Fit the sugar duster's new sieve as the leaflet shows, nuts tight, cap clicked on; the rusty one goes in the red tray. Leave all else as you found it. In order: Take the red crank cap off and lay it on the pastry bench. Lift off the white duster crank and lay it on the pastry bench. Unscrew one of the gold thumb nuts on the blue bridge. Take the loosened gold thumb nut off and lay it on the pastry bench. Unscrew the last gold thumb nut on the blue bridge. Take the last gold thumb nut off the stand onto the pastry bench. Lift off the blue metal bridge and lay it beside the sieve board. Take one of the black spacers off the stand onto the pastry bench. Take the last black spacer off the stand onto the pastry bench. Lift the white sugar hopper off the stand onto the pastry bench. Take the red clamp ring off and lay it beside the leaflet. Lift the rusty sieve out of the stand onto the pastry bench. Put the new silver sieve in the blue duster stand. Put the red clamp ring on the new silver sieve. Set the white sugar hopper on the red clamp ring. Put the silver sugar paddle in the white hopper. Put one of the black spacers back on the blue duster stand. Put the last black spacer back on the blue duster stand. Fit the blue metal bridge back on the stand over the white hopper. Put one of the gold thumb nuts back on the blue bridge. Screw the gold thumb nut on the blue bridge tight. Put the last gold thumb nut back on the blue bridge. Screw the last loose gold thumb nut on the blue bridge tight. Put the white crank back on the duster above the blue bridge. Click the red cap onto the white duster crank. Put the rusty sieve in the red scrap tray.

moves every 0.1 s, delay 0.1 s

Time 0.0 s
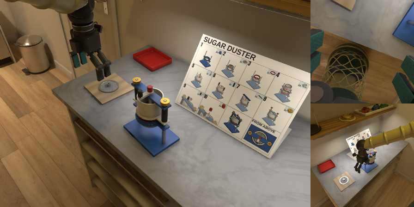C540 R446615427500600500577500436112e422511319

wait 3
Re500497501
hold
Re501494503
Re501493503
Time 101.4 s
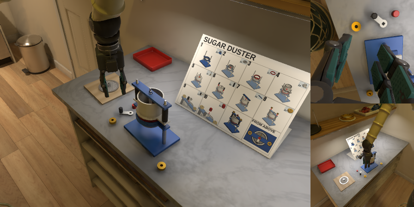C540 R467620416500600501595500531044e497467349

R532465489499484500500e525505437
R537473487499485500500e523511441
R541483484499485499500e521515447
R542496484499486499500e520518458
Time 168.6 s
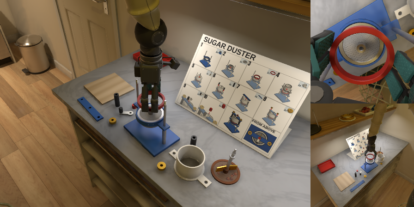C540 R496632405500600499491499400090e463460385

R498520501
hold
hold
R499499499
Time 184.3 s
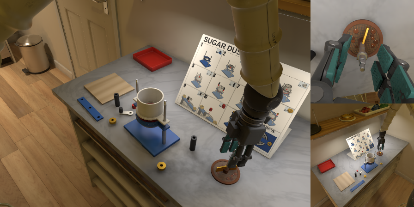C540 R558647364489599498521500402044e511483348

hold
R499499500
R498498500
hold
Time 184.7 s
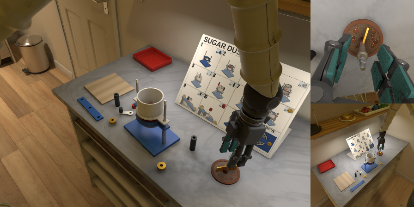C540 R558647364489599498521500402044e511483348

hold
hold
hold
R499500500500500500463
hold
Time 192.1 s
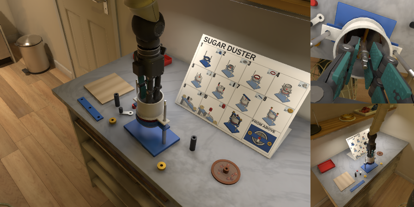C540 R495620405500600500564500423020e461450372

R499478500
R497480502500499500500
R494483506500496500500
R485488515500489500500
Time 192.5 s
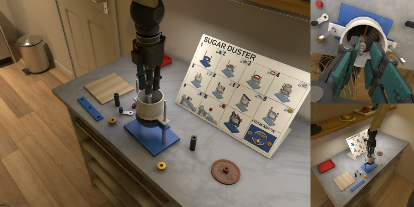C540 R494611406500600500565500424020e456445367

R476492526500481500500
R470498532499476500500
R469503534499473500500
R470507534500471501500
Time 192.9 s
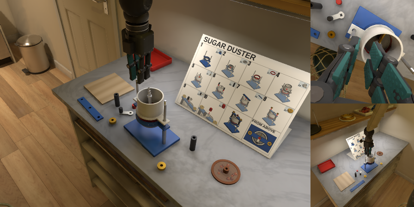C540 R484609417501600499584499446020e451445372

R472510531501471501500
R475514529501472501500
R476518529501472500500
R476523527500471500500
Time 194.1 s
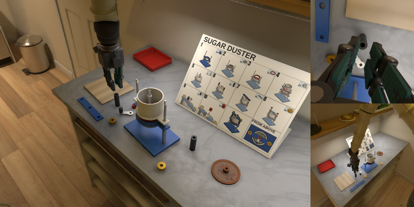C540 R460643445500600500580500561020e459474403

hold
R500500500501500500500
hold
hold
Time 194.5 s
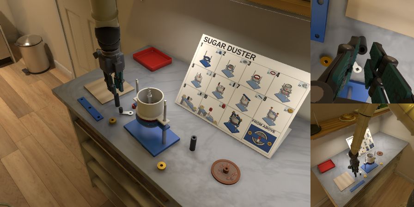C540 R460645445500600500577500564020e459475404

R500507500500500500524
R500515500
R500521500
R500523500
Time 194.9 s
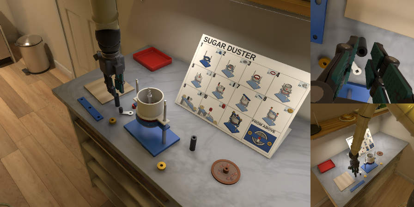C540 R460648445500600500577500564031e459477406

R500519499
R500513499
R500506500
hold
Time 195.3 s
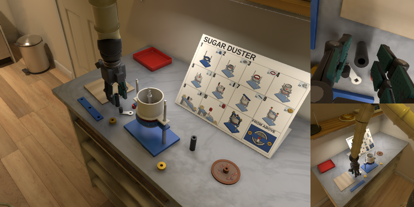C540 R460657445500600500577500564044e459484411

R499500500
hold
hold
R500499500
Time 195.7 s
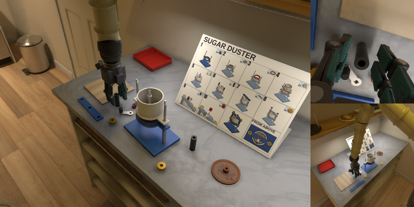C540 R460657445500600500577500564044e459484411

hold
R499498500
hold
hold
R500500500
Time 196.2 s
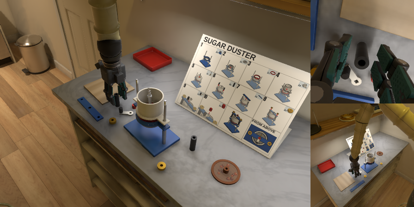C540 R460657445500600500577500564044e459484411

hold
R500500500500500500465
hold
hold
hold
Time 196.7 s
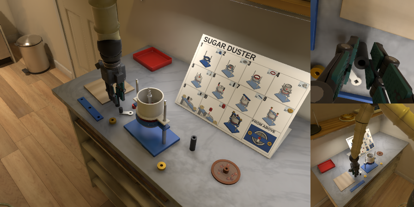C540 R460657445500600500577500564015e459484411

hold
hold
R500497500
R500492499
R499484499
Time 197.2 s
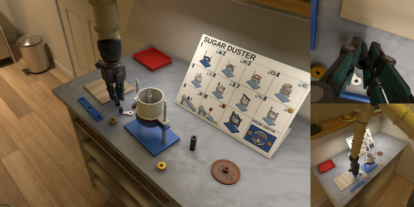C540 R460656445500600500577500564015e459484411

R499477499
R499475499
R500479499
R500486500
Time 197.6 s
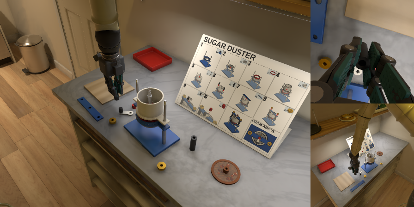C540 R460646445500600500577500564015e459475404

hold
hold
hold
hold
R503488496
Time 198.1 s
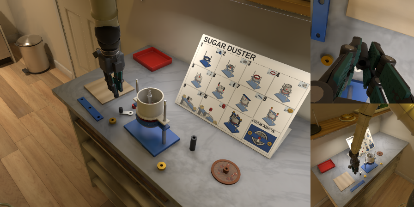C540 R460644445500600500577500564015e459474403

R508476492
R512465487
R515460483
R518459482
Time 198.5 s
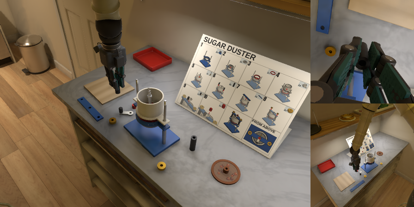C540 R464633441500600501577499563015e463464390

R519461480e517475453
R519462479
R519461478
R520460477
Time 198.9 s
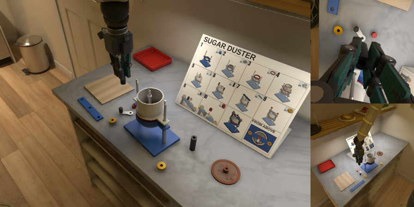C540 R472616432500600501577500564015e468453369

R521463477
R521470478
R519479480
R513494486
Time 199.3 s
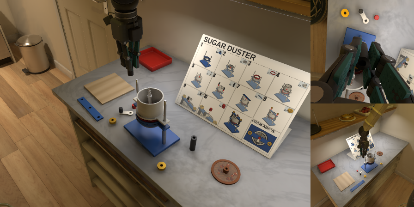C540 R481601422500600501577500564015e472447349

R507506493
R503507498
hold
hold
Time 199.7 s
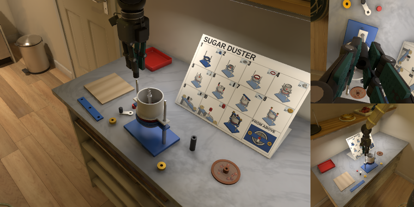C540 R484602419500600500577500564015e473447349

hold
R499500500
hold
R499501501
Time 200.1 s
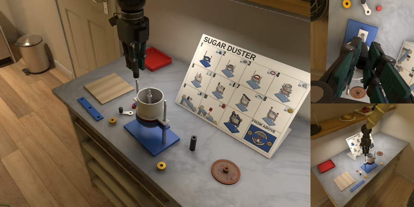C540 R484602419500600500577500564015e473447349

hold
R499500500
hold
hold
R500503500
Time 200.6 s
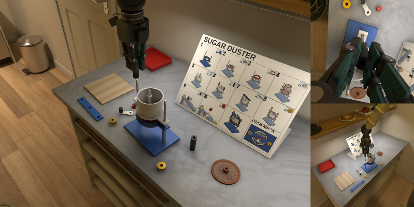C540 R484603419500600500577500564015e473447350

R500505500
R500507500
R500507500
R500509500
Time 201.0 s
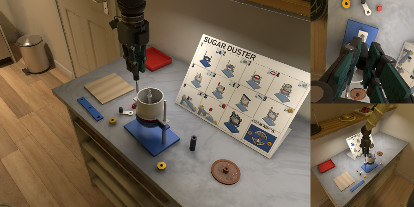C540 R484605419500600500577500564015e473448351

R500513500
R500519501
R500522501
R499523501
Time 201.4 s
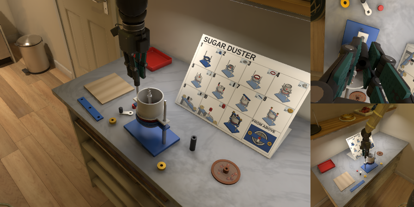C540 R484613419500600500577500564015e475452358

R498523501
R499524501
R499524501
R499517501
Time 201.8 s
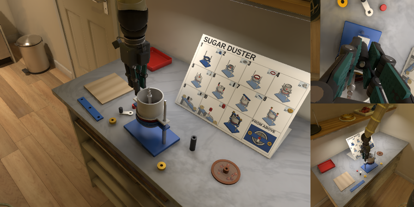C540 R484624419500600500577500564015e476457368

R499509501
R499503501
hold
hold
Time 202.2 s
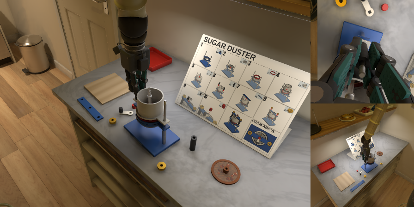C540 R484626419500600500577500564015e476459370

R499501501500500500529
hold
hold
hold
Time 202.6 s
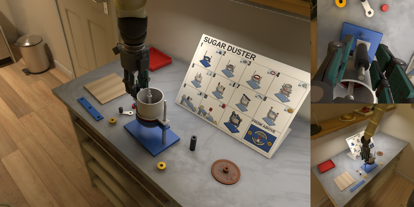C540 R484627420500600500577500564044e476459371

R500493500
R500482499
R501475498
R504473496
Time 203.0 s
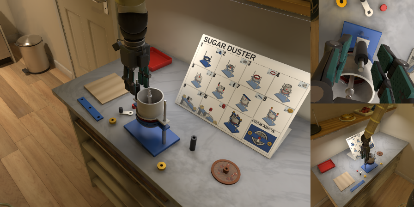C540 R485620419500600500577500564044e476455365

R513475492
R526476485
R536478479
R542482474
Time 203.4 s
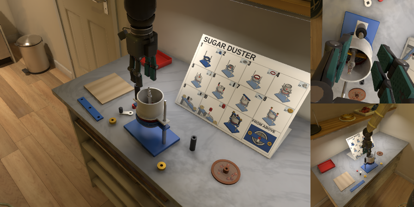C540 R495609413500600500577500564044e480451348

R543488472
R543495471
R543503471e522510468
R543510472
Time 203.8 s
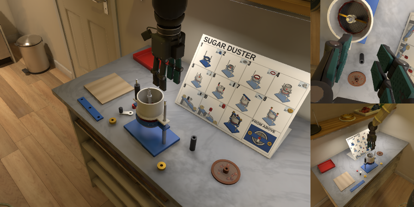C540 R513607400500600500577500564044e489454330

R539520474
R533530478
R525538483
R519544487
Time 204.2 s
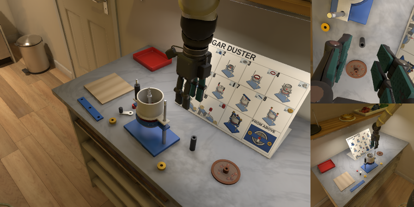C540 R528619390499600500577500564044e499463327

R513548491
R509551494
R504545497
R500533499
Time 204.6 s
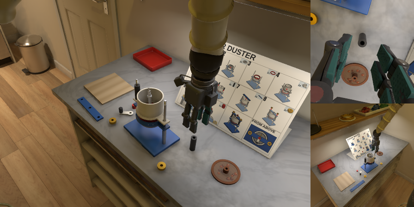C540 R532640387499600499577501564044e508475337

R498520500
R498508500
hold
hold
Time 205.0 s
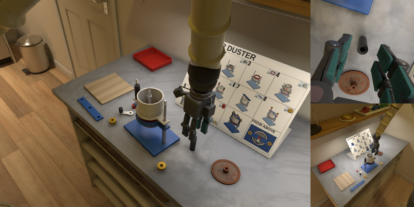C540 R532645387500600500577500564044e510478341

hold
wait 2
R500498500
hold
hold
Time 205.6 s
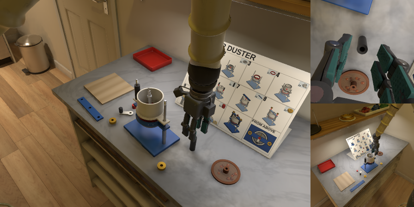C540 R532645387500600500577500564044e509478341

hold
R499508500
R499517499
R500523499
R500523501
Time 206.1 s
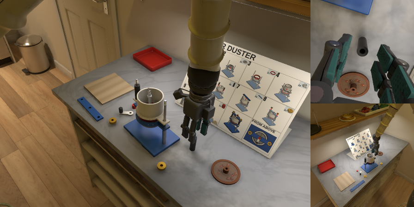C540 R532649387500600500577500564044e511482345

R499519501
R498512500
R499505500
R499501500
